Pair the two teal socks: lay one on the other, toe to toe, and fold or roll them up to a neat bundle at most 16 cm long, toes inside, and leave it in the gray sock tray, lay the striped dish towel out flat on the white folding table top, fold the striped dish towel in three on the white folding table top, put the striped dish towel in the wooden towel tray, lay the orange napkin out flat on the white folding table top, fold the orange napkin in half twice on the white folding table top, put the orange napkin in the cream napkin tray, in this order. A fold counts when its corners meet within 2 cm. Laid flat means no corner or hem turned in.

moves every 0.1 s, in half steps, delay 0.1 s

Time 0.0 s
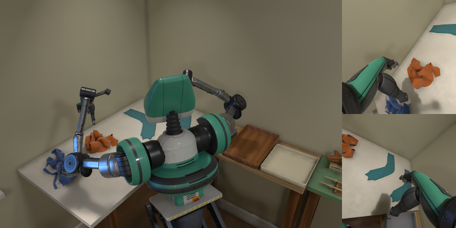C531 R504706616500600500452500588096t515488623i521606624m504606625r487607622l472604602e587704606 L392712591501600500548500412096t515512623i521394624m504394625r487393622l472396602e391729518

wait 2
R495502497496500502500
R489504495491500506500
R481508492488498511500e504500498
R472510489483498515500
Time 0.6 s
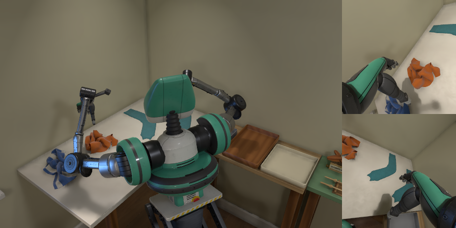C531 R502707615497600496452502588096t515488623i521606624m504606625r487607622l472604602e587704607 L392712591501600500548500412096t515512623i521394624m504394625r487393622l472396602e391729518

R464510486475500520500e501502498
R457508482469500523500e505498496
R455506478463502528500e506500494
R449504476456506531500e508504495 L501500498
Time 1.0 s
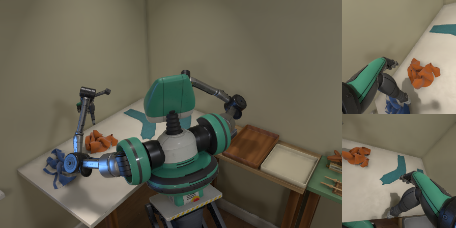C531 R493709611483596476451513586096t515488623i521606624m504606625r487607622l472604602e587704606 L392712591501600500548500412096t515512623i521394624m504394625r487393622l472396602e391729518

R445498479448510536500e508504495
R441488481442514538500e508506495
R441478488433518540500e508508495
R442464498426524545500e509504494
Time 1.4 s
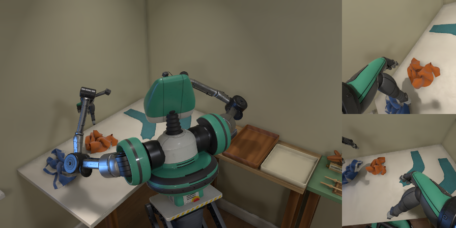C531 R480707605457571444451534581096t515488623i521606624m504606625r487607622l472604602e588705606 L392712591501600500548500412096t515512623i521394624m504394625r487393622l472396602e391729518

R445454515418530545500e512506493
R449446538413536546500e510508495
R458440565407544547500e512506493
R473444597401550546500e513508492
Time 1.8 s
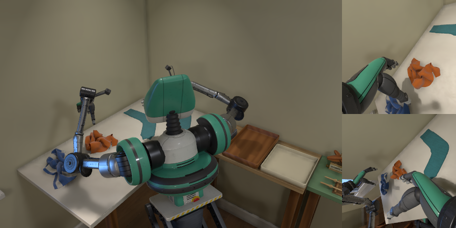C531 R467694609428511432452563561096t515488623i521606624m504606625r487607622l472604602e590706605 L392712591501600500548500412096t515512623i521394624m504394625r487393622l472396602e391729518

R490450629397554548500e513506492
R509468659396560550500
R530486674394562550500e510510492
R541492660391556554500
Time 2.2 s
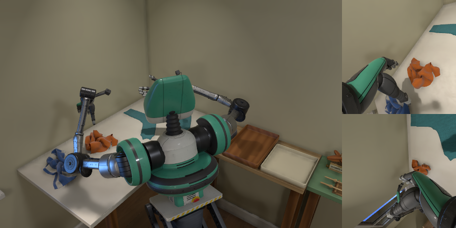C531 R465683641417447483444579525096t515488623i521606624m504606625r487607622l472604602e592708604 L392712591501600500548500412096t515512623i521394624m504394625r487393622l472396602e391729518

R541496624391548558500
R536510595390542562500
R536532581390540562500
R541562569390540560500
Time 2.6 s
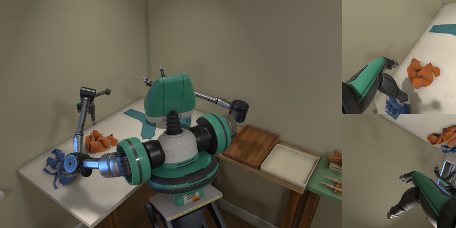C531 R475683670452436560416554492096t515488623i521606624m504606625r487607622l472604602e592710603 L392712591501600500548500412096t515512623i521394624m504394625r487393622l472396602e391729518

R543588554390540555500
R544606538392542552500
R546602528395546551500
R547572526403546554500
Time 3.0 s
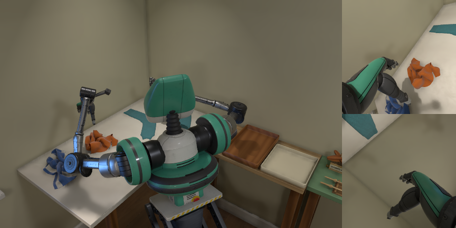C531 R486704683494494600400508495096t515488623i521606624m504606625r487607622l472604602e590713604 L392712591501600500548500412096t515512623i521394624m504394625r487393622l472396602e391729518

R542530527413546558500
R535502520421542556500e476486515
R526492505429536551500
R515488491433532547500e480480513
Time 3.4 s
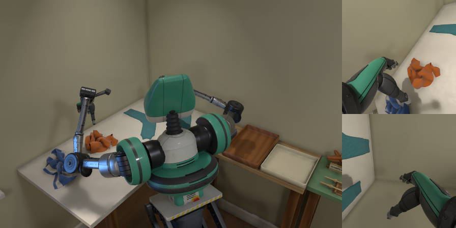C531 R495713687514557581409476533096t515488623i521606624m504606625r487607622l472604602e585713607 L392712591501600500548500412096t515512623i521394624m504394625r487393622l472396602e391729518

R508488481437530542500
R504488476440526537500
R504496472445520529500e486486507
R508508469451518521500
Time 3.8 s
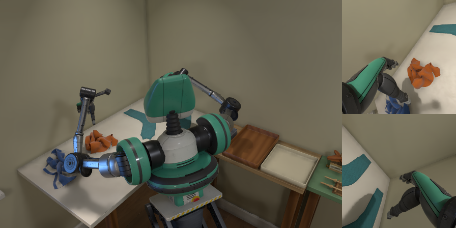C531 R496713682504590543427473563096t515488623i521606624m504606625r487607622l472604602e581710609 L392712591501600500548500412096t515512623i521394624m504394625r487393622l472396602e391729518

R513516473455516511500
R515524477459512504500
R516524479466508502500
R515522481474506500500
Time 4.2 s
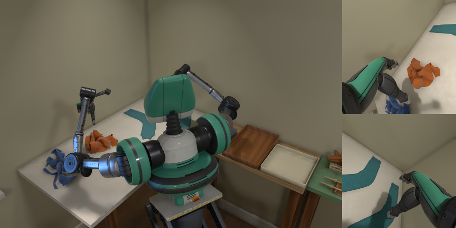C531 R499717675500599512436491576096t515488623i521606624m504606625r487607622l472604602e579709610 L392712591501600500548500412096t515512623i521394624m504394625r487393622l472396602e391729518

R511514486483504501500
R507506493490502501500
hold
hold
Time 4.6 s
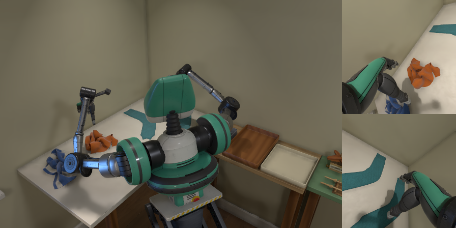C531 R501720672500600500438500578096t515488623i521606624m504606625r487607622l472604602e579709610 L392712591501600500548500412096t515512623i521394624m504394625r487393622l472396602e391729518

hold
B502499500
B508497500
B516493500
B524490500
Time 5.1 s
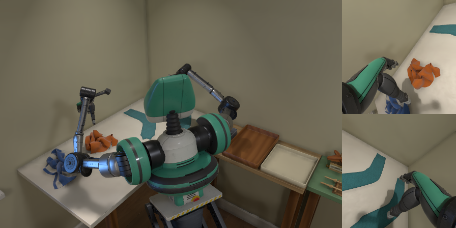C531 R501719672500600501438500578096t515488623i521606624m504606625r487607622l472604602e579709611 L392711592500600500548500412096t515512623i521394624m504394625r487393622l472396602e391729519

B528489500
R500504504 B528489500
B526490500
B521492500
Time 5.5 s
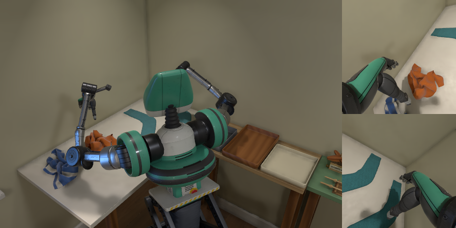C531 R499721687500600500438500578096t515488623i521606624m504606625r487607622l472604602e577709626 L390712606501600500548500412096t515512623i521394624m504394625r487393622l472396602e389729534

B513494500
hold
hold
hold
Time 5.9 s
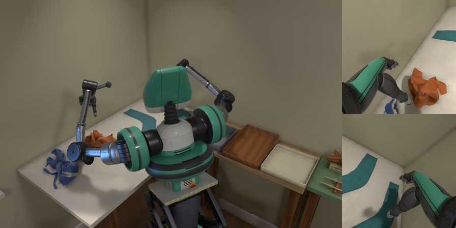C531 R499721693500600500438500578096t515488623i521606624m504606625r487607622l472604602e577709630 L390712612501600500548499412096t515512623i521394624m504394625r487393622l472396602e389729538

hold
hold
hold
hold
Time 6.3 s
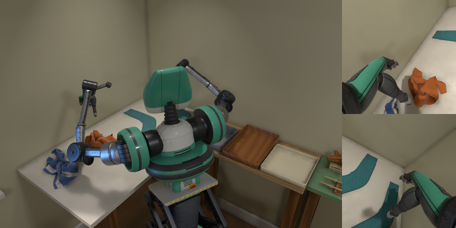C531 R499720692500600500438500578096t515488623i521606624m504606625r487607622l472604602e577709630 L390712611501600500548500412096t515512623i521394624m504394625r487393622l472396602e389729538

hold
hold
hold
R500502507t500503501i500497501m500496500r500496500l500497502 L523502508500506500500t500497501i500503501m500504500r500504500l500503502e495492497
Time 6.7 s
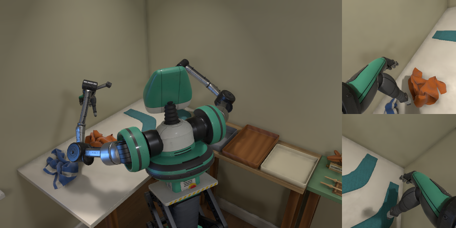C531 R499720692500600500438500578096t515488623i521606624m504606625r487607622l472604602e577709630 L390712611501600500548500412096t515512623i521394624m504394625r487393622l472396602e389729538

R500506512t500509501i500491501m500491500r500491500l500493504 L551506517500512500500t500491501i500509501m500509500r500510500l500507504e490480493
R498510518500498500500t500512501i500489501m500488500r500488500l500491505 L576510523500518500500t500488501i500511501m500512500r500512500l500509504e491474496
R498512522t500512500i500488500m500488500r500488500l501491504 L593514529500522500500t500488500i500512500m500512500r500512500l501509504e493470503
R499516523500498500500t500511500i500489500m500488500r500488500l501490504 L601518532501524498500t500489500i500511500m500512500r500512500l501508503e495468508
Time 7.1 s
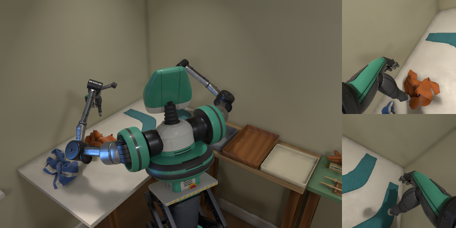C531 R498721694500600500437500578086t515496625i521597626m504598625r488598622l472598606e576709630 L400713614500600500540500408086t515504625i521403626m504402625r488402622l472402606e387725537

R499518523t500512500i500489500m500488500r500488500l500491502 L602520530501524498500t500488500i500511500m500512500r500512500l500509502e501478520
R499520523t500505500i500498500m500499500r500494500l500494501 L600522529501524498500t500495500i500502500m500501500r500506500l500506501
R500520522500498500500t501518499i500492500m500496500r500495500l500495500 L602522530501524498500t501482499i500507500m500503500r500504500l500505501
R499522521t500503500i500497500m500496500r500497500 L600524529501524498500t500497500i500503500m500504500r500503500l500504500
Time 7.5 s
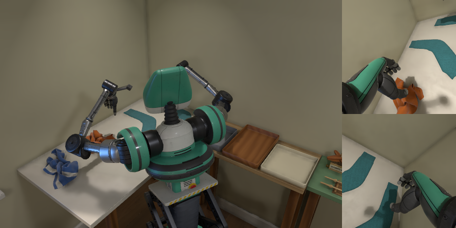C531 R498725699500600500437500577061t515509624i521585626m504585625r488584622l472586609e573710631 L421718621500600500524500403061t515491624i521415626m504415625r488416622l472413609e388721542

R498522518t500502500i500496500m500495500l500497500 L599528528501524498500t500498500i500504500m500505500
R498524518502498501500t500501500i500497500m500499500 L599530528501524498500t500499500i500502500m500501500
R500524519t499498500i500499500m500498500 L597528527500524500500t500502500m500502500
R500526519 L596528529500524500500i500501500e538504541
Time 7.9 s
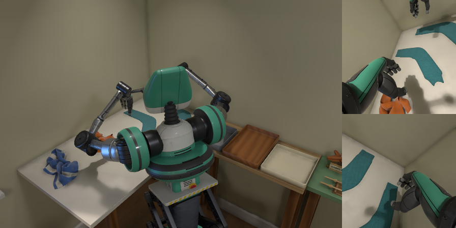C531 R498730704500600500435500576052t515515624i521581626m504582625r488581622l473583609e572712632 L443724628501600500506500400052t515485624i521419626m504418625r488419622l472417609e396724553

R501526517500498500500 L595528530501524498500
R500526514t500499500 L593530529501524498500
R500528514 L591532528503522499500
R500528514501498498500 L590534530503522499500
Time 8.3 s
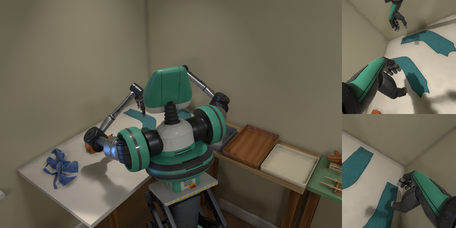C531 R498736708500600500434500576052t515513624i521580626m504580625r488581622l473583609e570714632 L463730634501600499487499401052t515487624i521420626m504420625r488419622l472417609e405725562

R500528514 L592534531501522498500
R499530513 L593536529501520498500
R501534513 L591540528500518500500
R501536513 L590546527500518500500
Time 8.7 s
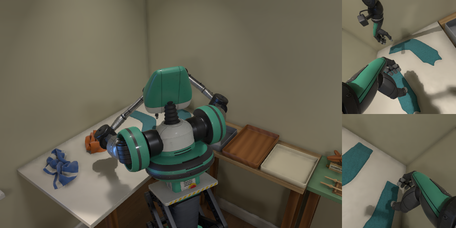C531 R498744711501600500434501575052t515514624i521580626m504580625r488581622l473583609e568716632 L486739642501600499470499405052t515487624i521420626m504420625r488419622l472417609e420728572

R501538513502498501500 L590548527503518499500e549494524
R500540512 L590550527503518499500e539470525
R498538511 L587552528501516498500e539458525
R499538509 L579550525501516498500e542462523
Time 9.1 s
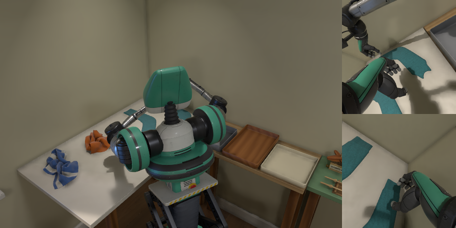C531 R498751714500600500433500574052t515514624i521580626m504580625r488581622l473583609e567719632 L503748647500600499458499409052t515487624i521420626m504420625r488419622l472417609e428725576

R503536507500500500500 L567546522501514498500e543468518
R502526504 L553536518501510498500e536474514
R501518503 L537524512501508498500e528480509
L517514506
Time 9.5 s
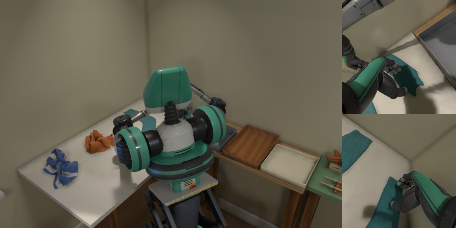C531 R498759715500600500433500574052t515514624i521580626m504580625r488581622l473583609e566721632 L518758652500600499449499414052t515487624i521420626m504420625r488419622l472417609e438717580

hold
R498500499 L500500500
L500498500
hold
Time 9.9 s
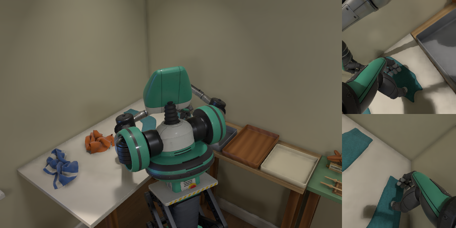C531 R498760716500600500433500574052t515514624i521580626m504580625r488581622l473583609e565722632 L521760653500600499448499415052t515487624i521420626m504420625r488419622l472417609e440717581

hold
R500496500
hold
hold
hold
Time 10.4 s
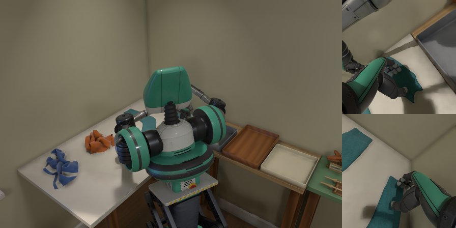C531 R498760716500600500433500574052t515514624i521580626m504580625r488581622l473583609e565722632 L521760653501600499448500415052t515487624i521420626m504420625r488419622l472417609e440717581

R501516498500498500500 L500516500e496492500
R502532497 L501530498503500499500e494488501
R501526498 L498522499
hold
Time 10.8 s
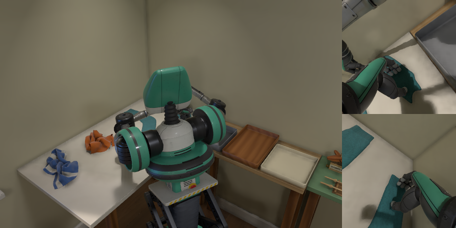C531 R498764715500600500432500574052t515514624i521580626m504580625r488581622l473583609e566723631 L521764653501600500448501415052t515487624i521420626m504420625r488419622l472417609e440715581

hold
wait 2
L500500500
R501502498 L500502500
R501504498 L501506498
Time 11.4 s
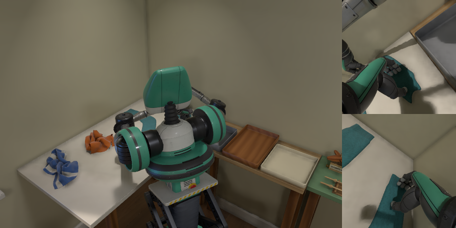C531 R498765715500600500432500574052t515514624i521580626m504580625r488581622l473583609e566723631 L521765653501600500448501415052t515487624i521420626m504420625r488419622l472417609e439715581

R500506500 L501506498
R500506500 L500506500
R500506500 L500506500
R500506500 L500506500
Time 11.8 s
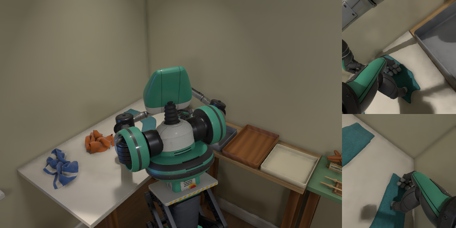C531 R498766715500600500432500574052t515514624i521580626m504580625r488581622l473583609e566724631 L521766653501600500448501415052t515487624i521420626m504420625r488419622l472417609e439716581

R498506499 L500506500
R501506498 L500506500
R500508500 L500506500
R500508500 L500508500
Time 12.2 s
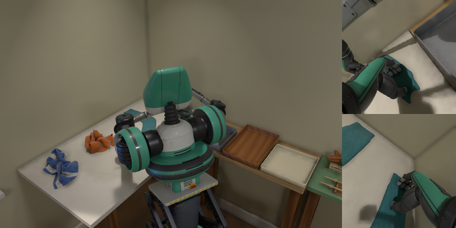C531 R498767715500600501432499574052t515514624i521580626m504580625r488581622l473583609e566724631 L521767653501600501448501415052t515487624i521420626m504420625r488419622l472417609e439716581

Rm500501500 Lt499500500
hold
Rt501500500
hold
Lm500499500
Rt501503500i500497499m500498500r500497500l500497500 Lt500497500i500503500m500502500r500503500l500504500
Rt501505500i500495500m500495500r500495500l500495500 L500506500t500495500i500505500m500505500r500505500l500506500
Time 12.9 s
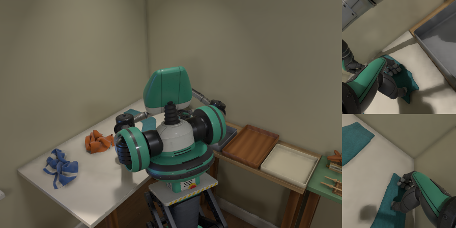C531 R498767715500600501432499574052t514513624i521580626m504580625r488581622l473583609e566724631 L521767653501600501448501415052t515487624i521420626m504420625r488419622l472417609e440717581

R500510500r500495500l500495500 Lr500505500l500506500
Ri500495500m500495500r500495500l500495500 Lt500495500i500506500m500505500r500505500l500506500
Rt500505500i500495500m500495500r500495500l500495500 Lt500496500i500506500m500505500r500505500l500506500
R502508501i500495500r500495500l500495500 Lt500496500i500506500m500505500r500505500l500506500
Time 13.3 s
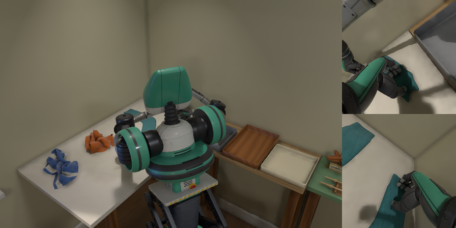C531 R498767715500600501432499574044t515515624i521575625m504575625r488575622l472576609e565724631 L521766652501600501448501415043t514484624i521425626m504425625r488425622l472425609e440717581

Ri500495500m500496500r500495500l500495500 L500508500t501496500i500506500m500505500r500505500l500506500
R502510501t500505500i500495500m500496500r500495500l500495500 Lt501495500i500506500m500505500r500505500l500505500
R502510501498500499500t500505500i500495500m500496500r500495500l500495500 Li500506500m500505500r500505500l500505500
Rt500506500i500495500m500496500r500495500l500495500 Lt500495500i500507500m500505500r500505500l500505500
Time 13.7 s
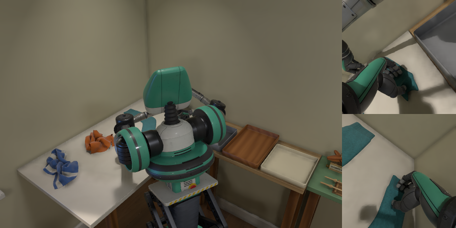C531 R498767715500600500432500574036t515518625i521569625m504569625r488568622l472569609e565724631 L521766652501600501448501415033t515480624i521432626m504432625r488432622l472433609e440717581

Rt500506500i500495500m500496500r500495500l500495500 L499508502t500495500i500507499m500505500r500505500l500505500
Rt500506500i500495500m500496500r500495500l500495500 Lt500495500i501507499m500505500r500505500l500505500
Rt500507500i500495500m500496501r500495500l500495500 Lt500494500i501507499m500505500r500505500l500505500
R502510501t501508500i500495500m500496501r500495500l500495500 Lt500494500m500505500r500505500l500505500
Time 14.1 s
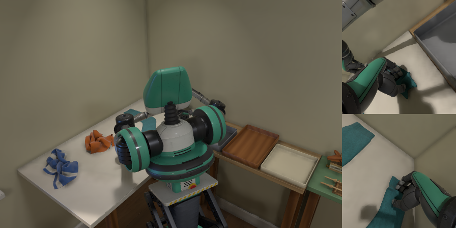C531 R498767715500600500432500574029t514521625i521564626m504565625r488563622l472563609e565724631 L521766652501600501448501415024t515477625i521438625m504437625r488438622l472439609e440717581

Rt501508499i500494500m500495500r500495500l500495500 Lt500493500i500505500m500505500r500505500l500505500
R502510501t500509500i500494500m500494500r500495500l500495500 Lt500493500i500504500m500505500r500505500l501505500
Rt500509500i500494500m500494500r500495500l500495500 Lt501493500i500505500m500505500r500505500l501505500
Ri500494500m500495500r500494500l501495500 Lt501493500i500505500m500506500r500505500l500505500
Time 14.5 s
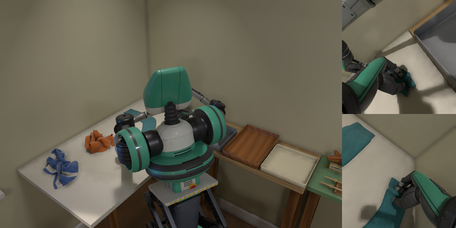C531 R498767715500600500432500574017t515526625i521558626m504559626r488556622l472557609e565724631 L521766652501600501448501415013t514471625i521443626m504442626r488444622l472445609e440716581

Rt500503499i500493500m500494500r500494500l501495500 Lt501492500i499506500m500506500r500505500l500505500
Ri500493499m500494500r500494500l500495500 Lt500492499i499506499m500506499r500506500l500504500
Ri500493499m500494500r500495500l500495500 Lt500491499i500507498m500507499r500506500
Rm500494500l500497500 Lt501496499m500507499
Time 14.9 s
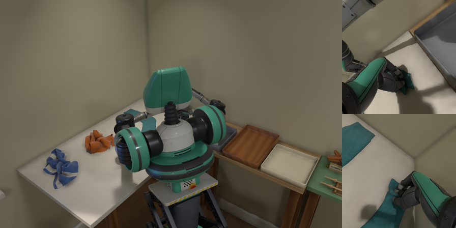C531 R498767715501600500432500574009t515527625i521550626m504552626r488549622l472551609e565724631 L521766653501600501448501415004t514466625i521448626m504447626r487450622l472451609e440716581

Rt501517496i500494497m500498498 Lt501492498i500504499m500503499
Rt503532489i499488494m500495496 Lt503476491i498511495m501506496
Rt505544480i498482490m501492494 Lt505462482i497519491m501509494
Rt505541480i498480490 Lt506457476i497523488m501512493
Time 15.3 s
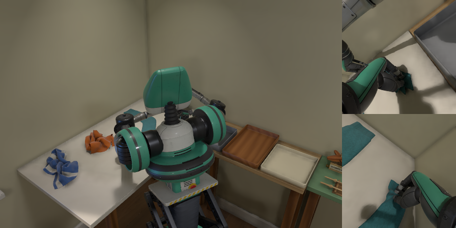C531 R498767715501600500432501574000t515532624i519547624m504548624r488547622l472549609e565724631 L521766653501600501448501415000t514463625i521449626m504449625r487453622l472451609e440717581

R501508503 Lt506458477
Rt505540479m499491495
Rt505541478i497479488m498490495
Rt505541479
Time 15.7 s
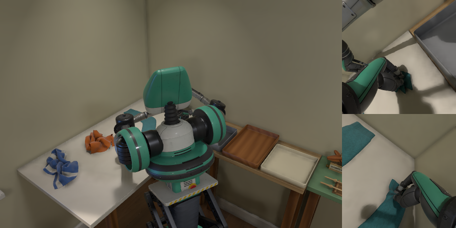C531 R498767715501600500432500574000t516533624i521547624m508548624r488547622l472549609e565724631 L521766653501600501448501415000t514461624i522449626m502450625r488453622l472451609e440717581

hold
R502498501 L501498503
R504486498 L503486507497500501500
R504470498 L503472509
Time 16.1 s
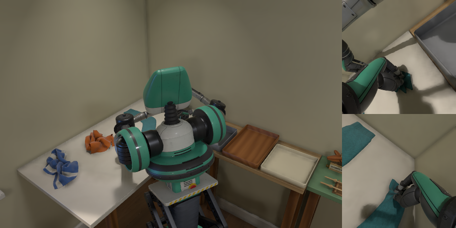C531 R498766715501600500432501574000t516533624i522548625m507548624r488547622l472549609e565724631 L521766653501600500448501415000t514461624i522449626m502450625r488453622l472451609e440716581

R505460496 L502464508
R499460494499500502500 L495464504500498500500
R493468493 L491468503
R484474492500498500500 L484472502499498502500
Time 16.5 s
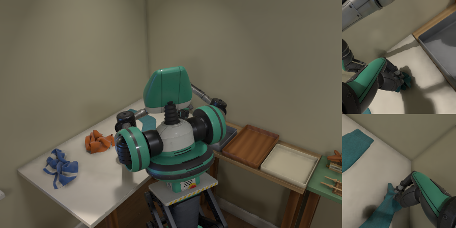C531 R498759714500600500432500574000t516534624i522548625m507548624r488547622l472549609e567722631 L521759654501600500448500414000t514461624i522448626m502450625r488453622l472451609e441714582

R478474490 L478474500500498500500e481476500
R471476486500498500500 L472476496500498500500e471466498
R464478482500496500500 L465478492
R456480479 L460480491500498500500
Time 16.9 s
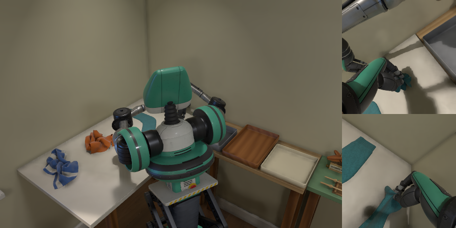C531 R493753712500600500431500573000t516534624i522548625m507548624r488547622l472549609e565721632 L515753654500600500449500414000t514461624i522448626m501450625r488453622l472451609e437708581

R449482479500498500500 L454480489500496500500e458488487
R443486477 L449484486
R440488475500498500500 L444488483
R438492474 L442494479497498501500
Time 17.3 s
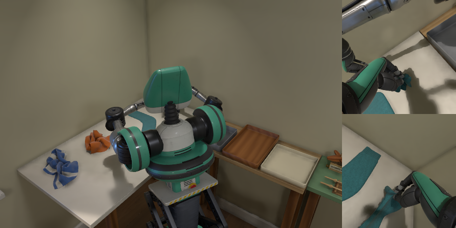C531 R482750707500600500430500571000t516534624i522548625m507548624r488547622l472549609e560719633 L505749652500600500451500413000t514461624i522448626m501450625r488453622l472451609e428706579

R437492476500498500500 L442494479
R446496480 L450496482e455496478
R460498484 L461498487
R476498489e487494501 L478498493500500500500
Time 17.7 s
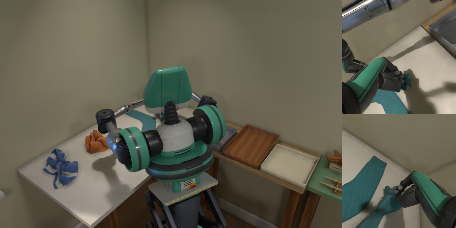C531 R470749702500600500429500571000t516534624i522548625m507548624r488547622l472549609e552719634 L494748647500600499452500412000t514461624i522448626m501450625r488453622l472451609e417706574

R491498496 L493500496
hold
hold
hold
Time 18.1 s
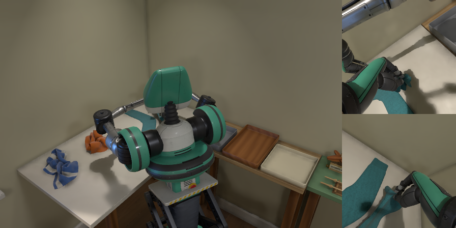C531 R468749701500600500429500571000t516534624i522548625m507548624r488547622l472549609e550718634 L492749647500600499452500412000t514461624i522448626m501450625r488453622l472451609e414706572

hold
L500498500
hold
hold
hold
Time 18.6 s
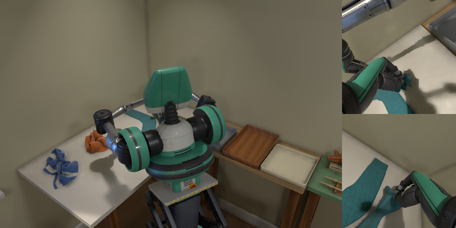C531 R467749701500600500429500571000t516534624i522548625m507548624r488547622l472549609e551718634 L492748647500600499452500412000t514461624i522448626m501450625r488453622l472451609e414706572

R485500505502498504500 L488500504500498500500
R468500508506498506500 L475500510
R454502508507498507500 L461500513500498500500
R444502509511498509500 L455500511
